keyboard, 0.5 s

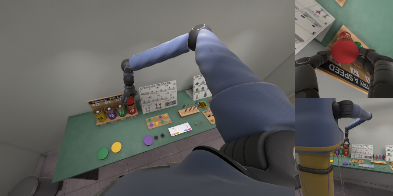R -164 696 599, -11 99 8, -60 0 -80, 78, tips 0 -49 176, 15 52 178, -15 51 178. Base. Camera 933, 0 75 66, 100 0 0

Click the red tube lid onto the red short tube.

> a1 f20 w1 x15
